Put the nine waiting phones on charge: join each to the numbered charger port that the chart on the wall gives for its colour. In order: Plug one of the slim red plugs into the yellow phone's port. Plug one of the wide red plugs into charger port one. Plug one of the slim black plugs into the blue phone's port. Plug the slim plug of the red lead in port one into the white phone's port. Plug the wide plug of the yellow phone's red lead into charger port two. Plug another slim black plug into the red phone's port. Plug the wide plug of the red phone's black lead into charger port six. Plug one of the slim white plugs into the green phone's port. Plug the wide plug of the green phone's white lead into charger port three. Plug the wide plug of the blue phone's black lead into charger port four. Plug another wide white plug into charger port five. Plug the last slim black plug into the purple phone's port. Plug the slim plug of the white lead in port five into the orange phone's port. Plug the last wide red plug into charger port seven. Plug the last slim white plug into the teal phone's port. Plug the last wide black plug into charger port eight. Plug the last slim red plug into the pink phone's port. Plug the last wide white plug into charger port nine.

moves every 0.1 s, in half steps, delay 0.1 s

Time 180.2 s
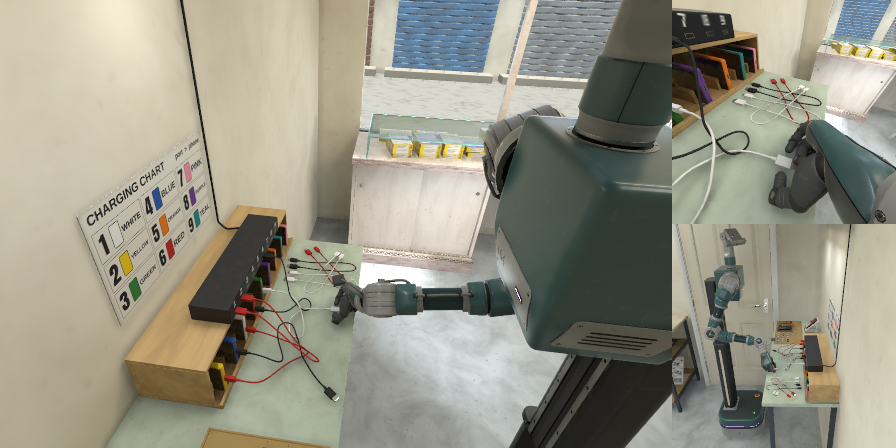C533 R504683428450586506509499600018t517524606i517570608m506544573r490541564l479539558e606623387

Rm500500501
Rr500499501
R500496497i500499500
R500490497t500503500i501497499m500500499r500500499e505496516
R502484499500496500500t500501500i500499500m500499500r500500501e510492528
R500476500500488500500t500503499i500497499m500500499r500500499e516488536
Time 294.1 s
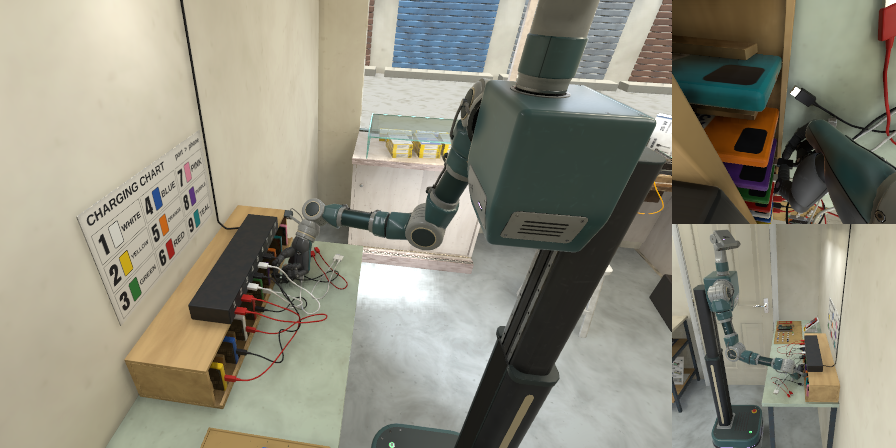C533 R462671447437513423519598501002t516535606i518558609m506545563r490543556l478542551e563627450

R518498496t502506497i502493496m500500499
R513498497t502504498i501495497
Rt501504498m500499501
Rr500499501
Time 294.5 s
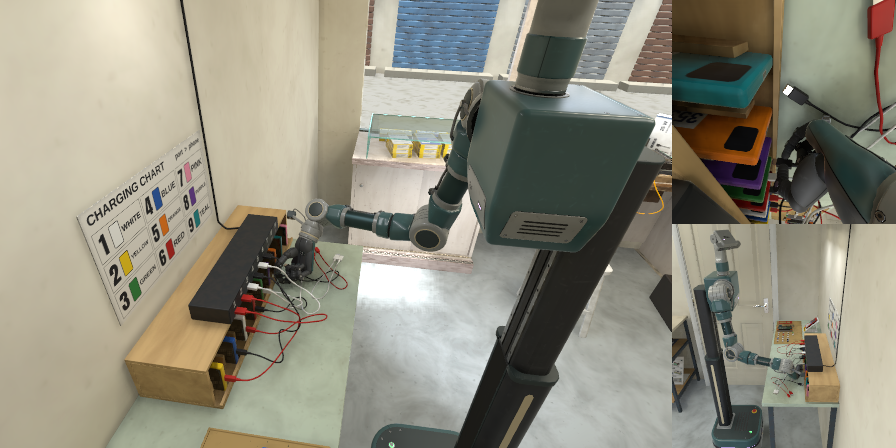C533 R464670447437513423519598501002t517535606i519558608m506545562r490543556l478542551e566628450

Rl501499501
Rt501505498m500500501
R497498500
R493500501r500501499l500501500
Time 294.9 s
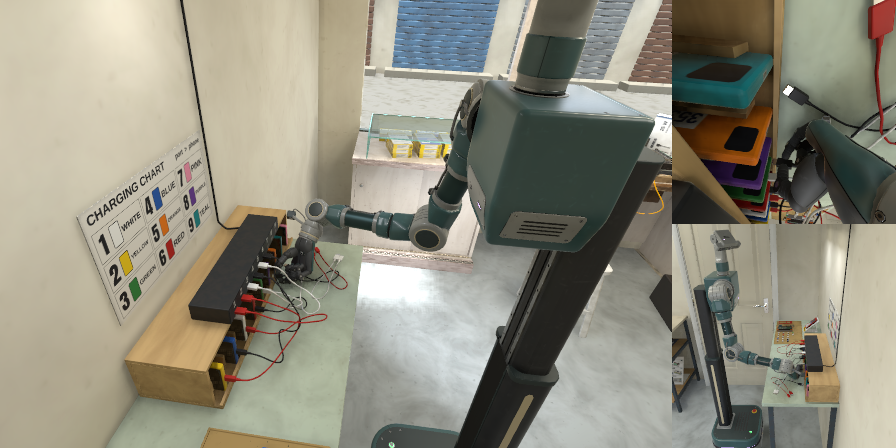C533 R464671447438513423519598501002t517535606i519558608m506544564r490542557l479541552e566628450

R490500500m500500499l500501499
R492500499
R493498498i501495497
R496498498
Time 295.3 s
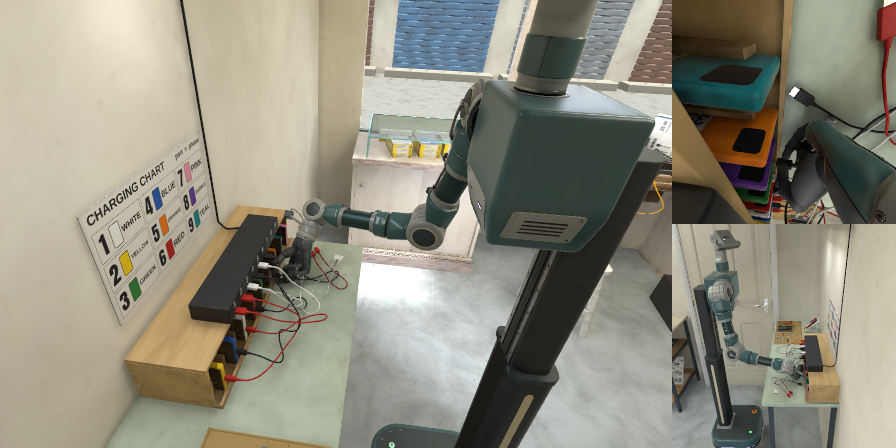C533 R462671447438513423519598501002t517535606i519558608m506544563r490543556l478542551e564627450

R494498499t501507497i501494496
R494498499t501508497i501493496m500501499
R494498499t502509496i502492496
Ri502490495
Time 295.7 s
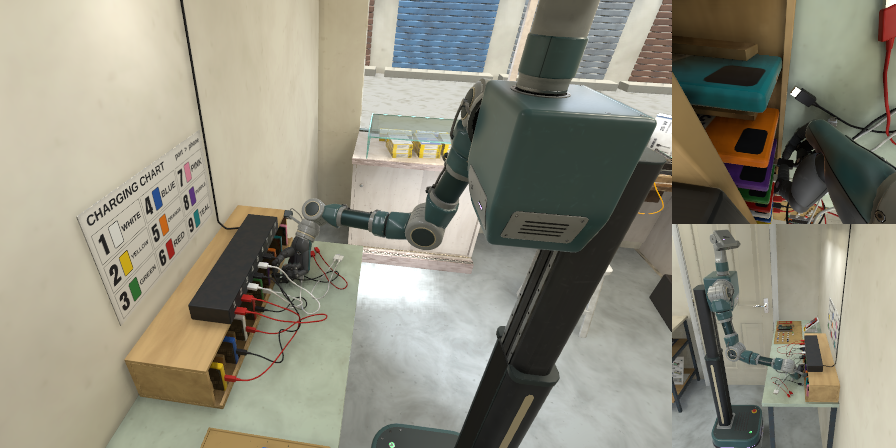C533 R462671447438513423519598501002t516535606i518558608m506545563r490543556l478542551e563627450

Rt503510495i502489494
Rt502511495
hold
hold
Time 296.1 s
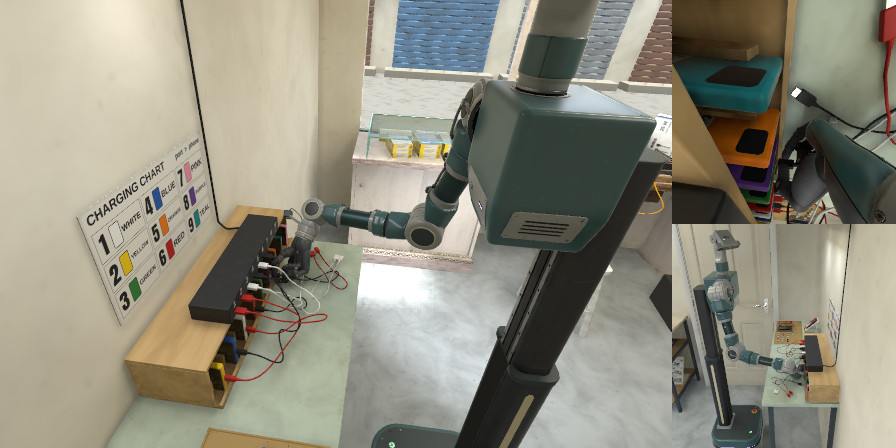C533 R461671448438513423519598501001t516535606i519558609m506545562r490543556l478542551e563627450

R495498497t503513493i502487492
R490498497t504519489i503482488m500500501
R488498497t504520488i503481487
R484498500
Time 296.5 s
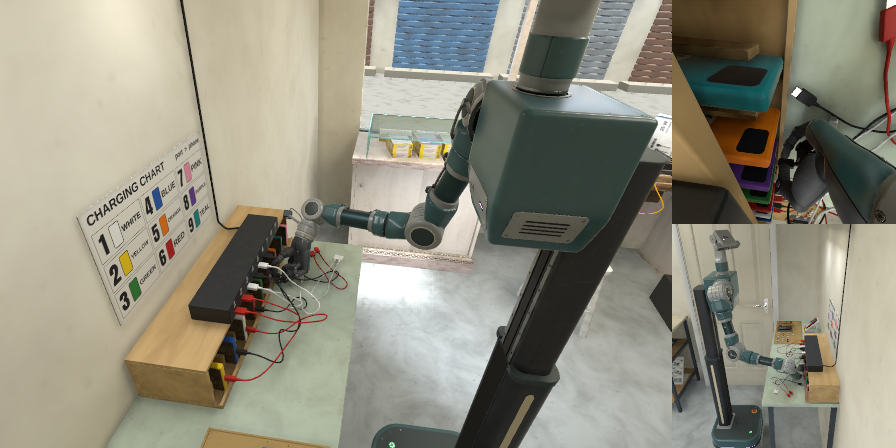C533 R461671448438513423520598501001t515536606i520558609m506545563r490543556l478542551e562627451

Ri503480486
hold
hold
hold
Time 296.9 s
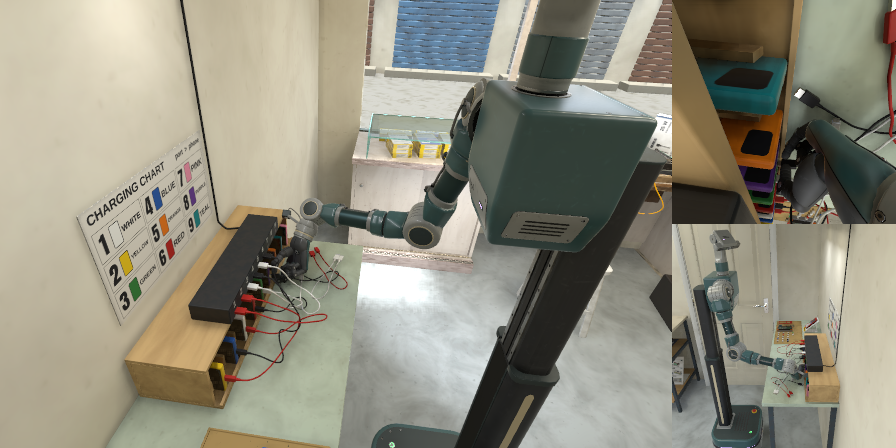C533 R460671448438513423520598501001t514536606i519558609m506545563r490543556l478542551e561627451

hold
hold
hold
hold
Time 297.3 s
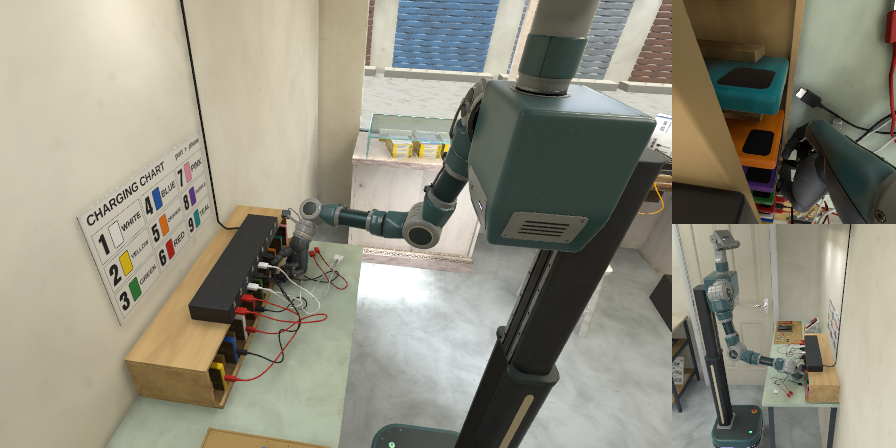C533 R460671448438513423519598501001t514536606i519558609m506545563r490543556l478542551e561627451

hold
hold
hold
R506498498t505517491i503482488m500500499
R516496498t505515492i503484489
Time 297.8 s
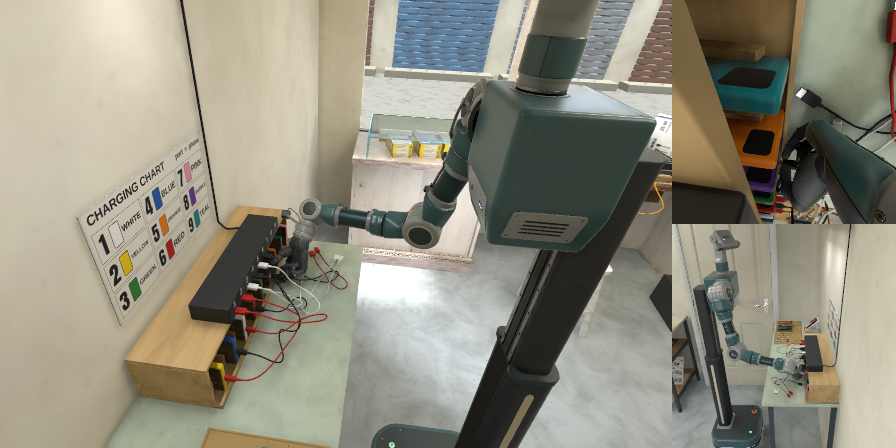C533 R460671448438513423519598501001t514536606i519558609m506545563r490543556l478542551e561627451

R526492497t504512494i502486491r499500499
R530488499503500500500t504507496i501491494m500500499l500500499
R525488503513500500500t503505498i500493496
R519490505524498499500i500494496
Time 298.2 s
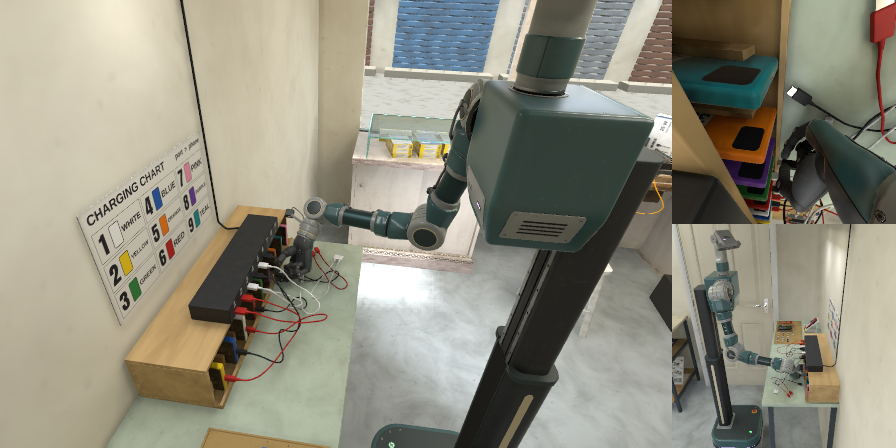C533 R463669448437513423519598502001t515536606i520558609m506545562r490543556l478542551e565628450

R512492503536498497500
R510494503545496495500t502506497m500500501l500500501e521498514
R507498499549496494500e517498515
R508500501552496495500
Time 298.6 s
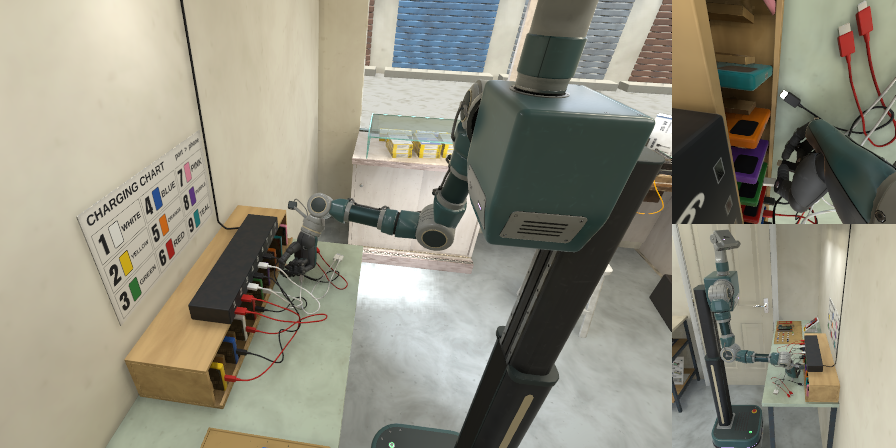C533 R466669449439532428521595524002t517535607i519558609m506545562r490543556l478542550e570628452

R507500499553496496500
R504500499553496496500r500500501
R504502499553498496500
R504504499553498496500l501500500
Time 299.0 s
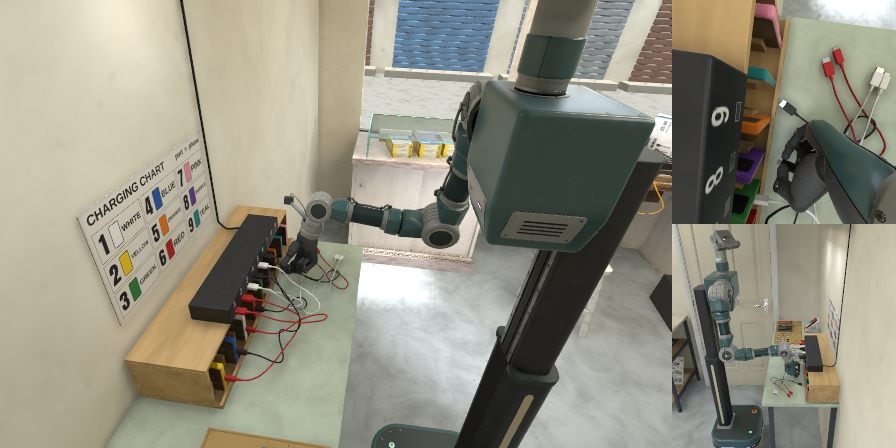C533 R468670451443558443523579557002t517535607i519558609m506545563r489543556l478542551e572628453

R506506498553496496500
R505508496553496496500r500500499
R503510498553496496500t501507496i501493496e489500493
R502512496553498496500t501508496i501492496e487500493
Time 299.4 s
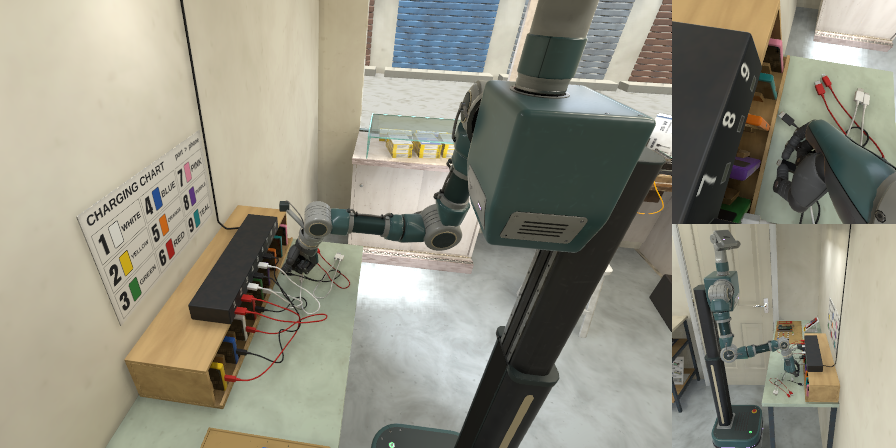C533 R469672452446577467523552583002t517535607i519558609m506545563r490543556l478542551e572628451

R500514497552498498500t500507496i501493496
R499516496550496499500t500506497i501494497
R499518496544496498500
R499518496537498499500
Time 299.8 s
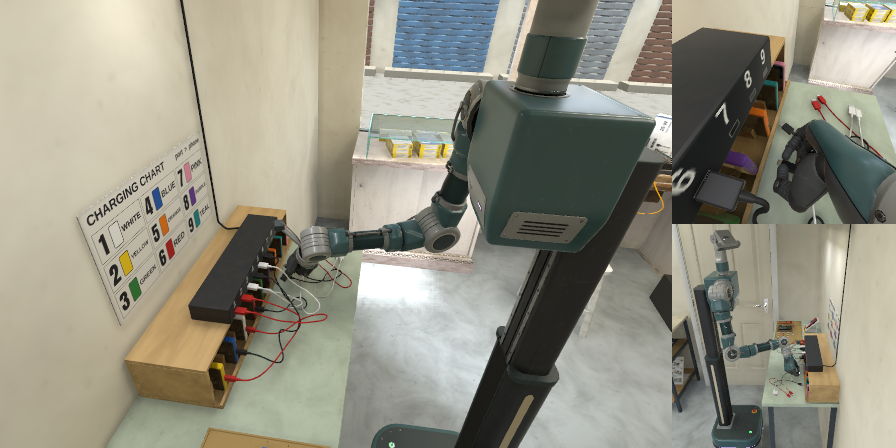C533 R468675452448585495521518596002t517535607i518558609m506545563r490543556l478542551e569628449

R498522497523500500500
R496526498513500500500m500499501
R497520500r500500501
hold
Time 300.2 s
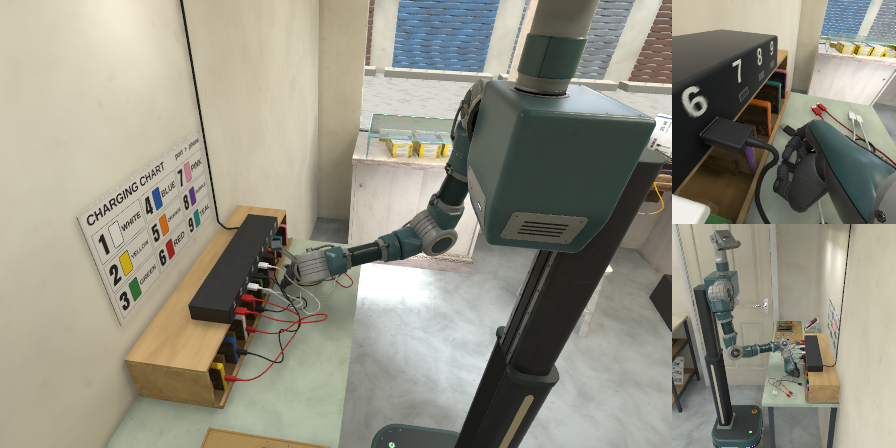C533 R468680453448585511520500598002t517535607i518558609m506545563r490543556l478542551e566629446

hold
hold
hold
hold
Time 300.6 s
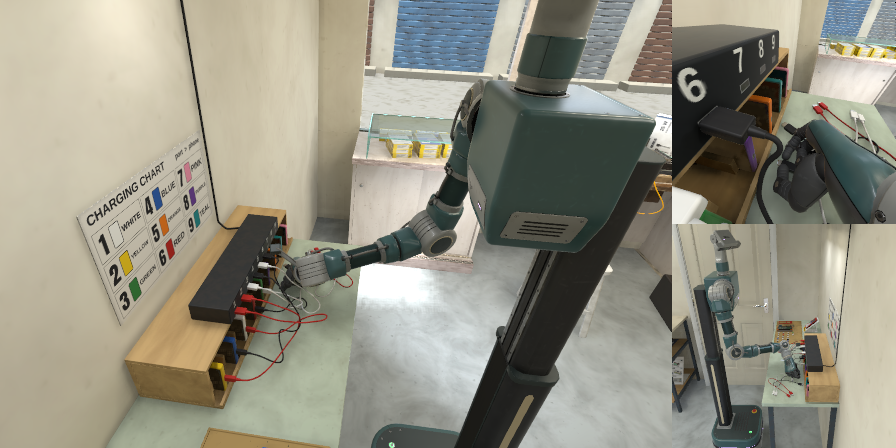C533 R467681453448585511520500598001t517535607i518558609m506544564r490543557l478542551e566629445

hold
hold
R502504496
R502510496498498501500
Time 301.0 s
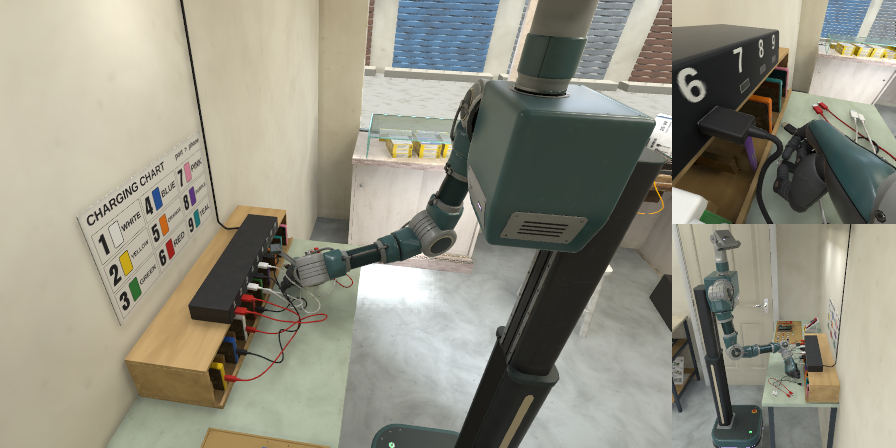C533 R467681453448585511520500598001t517535607i518558609m506544564r490543557l478542551e566629445

R502510496
Ri501493496
Rt500507497m500501499r500501500
Rt500508496i502492495
